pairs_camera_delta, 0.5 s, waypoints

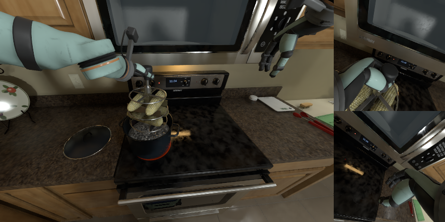R 269 -109 292, -1 80 60, 26 -58 78, 36, tips 13 15 105, 20 63 105, 5 64 105. L -54 -127 406, 77 13 63, 56 36 -75, 0, tips 11 -36 100, 18 -41 102, 5 -39 102. Base. Camera 1451, 1 -80 -60

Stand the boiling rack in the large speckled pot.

R: position x=+0 y=+1 z=-2 grip=+1 thumb thumb_x=+0 thumb_y=+0 thumb_z=+0 middle middle_x=+0 middle_y=+0 middle_z=+0 | L: position x=-17 y=-9 z=+14 rotation rx=+0.2 ry=+0.3 rz=-1.3 thumb thumb_x=+6 thumb_y=-27 thumb_z=-16 index index_x=-2 index_y=+14 index_z=-7 middle middle_x=-2 middle_y=+15 middle_z=-11 | base forward=+0 left=+0 turn_left=+0.0
